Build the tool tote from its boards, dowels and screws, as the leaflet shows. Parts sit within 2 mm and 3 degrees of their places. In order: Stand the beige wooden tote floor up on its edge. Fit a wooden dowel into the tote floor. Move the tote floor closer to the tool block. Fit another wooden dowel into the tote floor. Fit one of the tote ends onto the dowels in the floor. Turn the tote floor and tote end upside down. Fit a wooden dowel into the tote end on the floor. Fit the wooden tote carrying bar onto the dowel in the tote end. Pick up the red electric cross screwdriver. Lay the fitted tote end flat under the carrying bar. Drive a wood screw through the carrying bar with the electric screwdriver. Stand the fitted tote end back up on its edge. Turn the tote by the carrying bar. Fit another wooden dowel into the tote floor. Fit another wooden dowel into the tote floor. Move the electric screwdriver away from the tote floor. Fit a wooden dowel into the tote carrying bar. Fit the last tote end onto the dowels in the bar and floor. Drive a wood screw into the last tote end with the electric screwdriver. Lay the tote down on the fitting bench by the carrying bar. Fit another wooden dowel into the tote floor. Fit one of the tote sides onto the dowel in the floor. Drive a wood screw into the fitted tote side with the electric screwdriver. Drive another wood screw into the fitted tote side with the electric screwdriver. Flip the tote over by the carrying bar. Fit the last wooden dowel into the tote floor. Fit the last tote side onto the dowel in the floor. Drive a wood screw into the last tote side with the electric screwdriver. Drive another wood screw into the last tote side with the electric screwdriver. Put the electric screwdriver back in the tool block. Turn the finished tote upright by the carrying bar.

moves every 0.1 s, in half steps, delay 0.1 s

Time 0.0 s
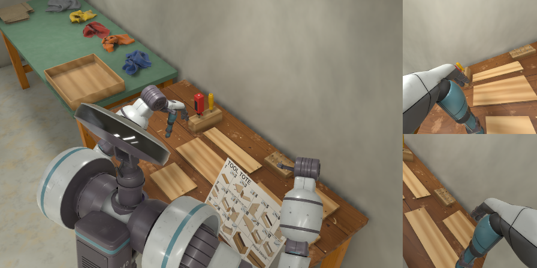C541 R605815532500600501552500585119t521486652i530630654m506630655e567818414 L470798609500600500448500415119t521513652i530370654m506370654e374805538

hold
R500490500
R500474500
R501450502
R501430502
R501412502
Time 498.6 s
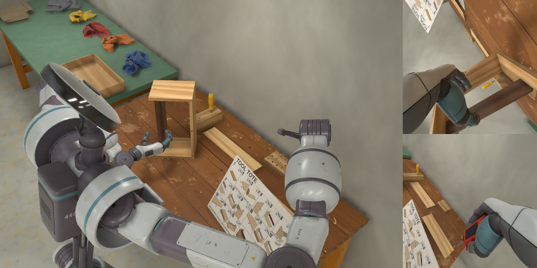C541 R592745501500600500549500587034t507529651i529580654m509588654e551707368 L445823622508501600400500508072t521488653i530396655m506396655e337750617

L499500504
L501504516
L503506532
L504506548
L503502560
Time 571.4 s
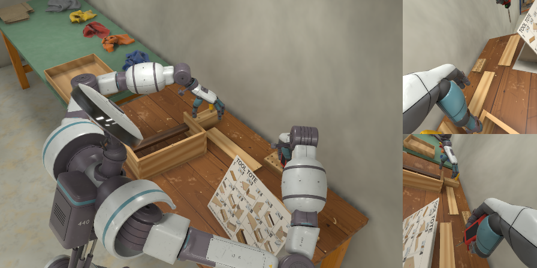C541 R581781537500600500500500600032t503531650i532579653m508589655e568778412 L507809641499600499400499502102t521503653i530381654m506381654e369761632

L566534512503460500500e555510503
L562546506504460498500
L559558501504460498500
L556570499503460500500
L554574498503462500500
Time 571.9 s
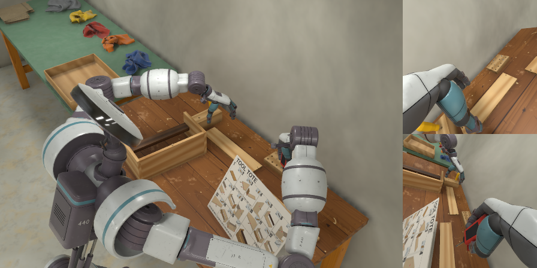C541 R581781537500600500500500600033t504531650i532579653m508589655e568778412 L524818644500600499406499467103t521504653i530380655m506380654e384765632

L550574497501464498500e557536490
L540574497501472498500e547534490
L527572497503480500500e536532489
L516574499503488500500e523534489
L507572500503492500500
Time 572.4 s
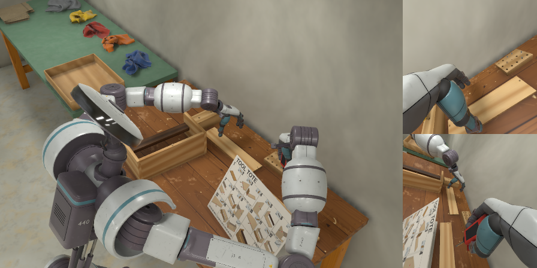C541 R581782537500600500500500600033t504531650i532579653m508589655e568778412 L536838643500600499419499441103t521504653i530380655m506380654e398775629

L501576498
L500570500
L500558500
L501542498
L500522500
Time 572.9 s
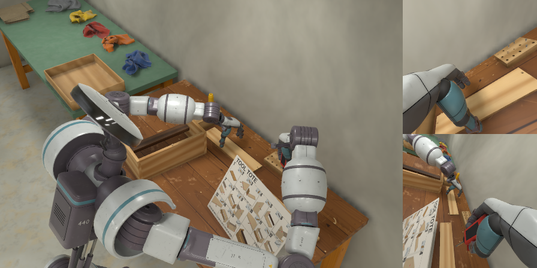C541 R581781537500600500500500600033t504531650i532579653m508589655e568778412 L536854643500600500420499440103t521504653i530380655m506380654e400782627

hold
hold
hold
L501516498e503500500
L502532497
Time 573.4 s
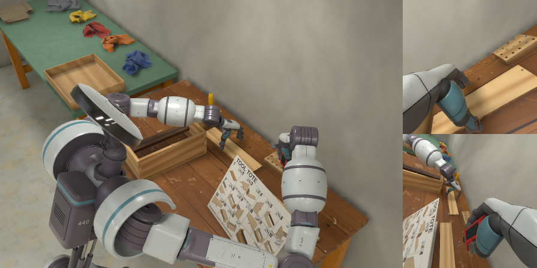C541 R581781537500600500500500600033t504531650i532579653m508589655e568778412 L536857644500600500420500439103t521504653i530380655m506380654e400783627

L502542497
L501540498
L500536500501500498500
L500530500
L498520499
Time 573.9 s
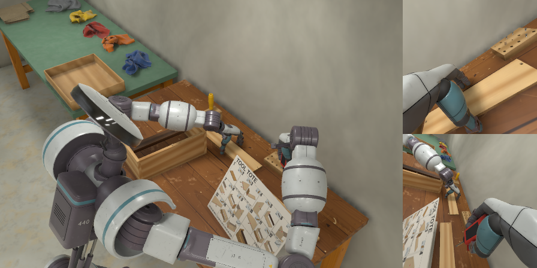C541 R581781537500600500500500600033t504531650i532579653m508589655e568778412 L537866643500600500420500439103t521504653i530380655m506380654e402787625

hold
hold
Rt516545484 L500502500
L500506500
hold
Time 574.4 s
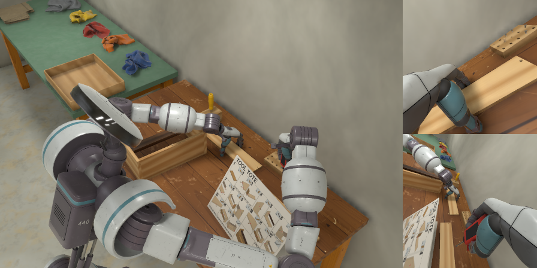C541 R581781537500600500500500600033t504530650i532579653m508589655e568778412 L537868643501600501420501439103t521504653i530380655m506381654e402788625

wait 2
L499502502
L499500502t500498500i500501500m500502500
Lt500494500i500504500m500505500
hold
Lt500495500i500504500m500506500
Lt500494500i500504500m500505500
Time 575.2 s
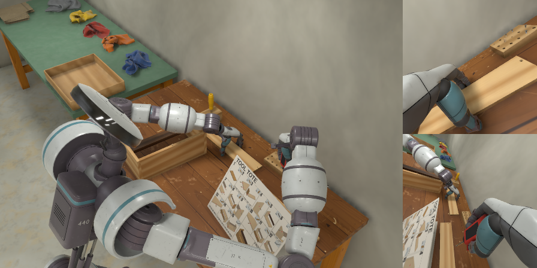C541 R581781537500600500500500600033t504530650i532579653m508589655e568778412 L537868643501600500420501439095t521500653i530384655m506384654e402788625

Lt500494500i500504500m500505500
Li500504500m500501500
Lt500494500i500504500
Li500504500
Lt500494500i500499500
